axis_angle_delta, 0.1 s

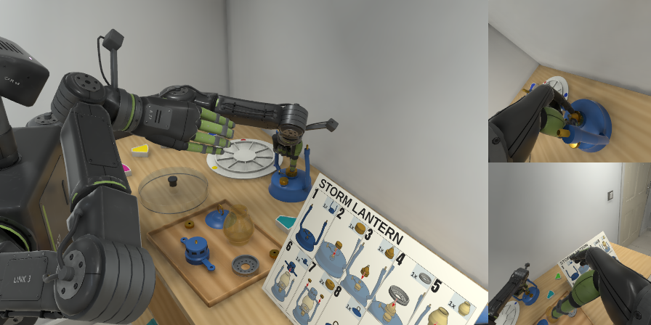R 378 -7 452, 34 73 -60, 91 -41 2, 96, tips 15 -12 123, 21 106 124, 4 106 125, -13 107 122, -28 104 102. L 617 420 86, 0 0 -100, -3 -100 0, 3, tips 14 -35 124, 17 -60 126, 7 -45 69, -9 -41 62, -21 -40 56. Base. Camera 414 -817 870, 5 85 -53, 100 -7 -2

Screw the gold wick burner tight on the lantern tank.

right position: 0.0 0.0 0.0
left position: 0.0 0.0 -0.1; rotation: -0.55 0.62 -0.56 0.1; gripper: 0.0; thumb: -0.3 -1.5 -0.4; index: 0.3 1.4 -0.5; middle: 0.0 0.0 -0.1; ring: 0.0 0.0 0.0; little: 0.0 0.0 -0.1
base: 0.0 0.0 0.0
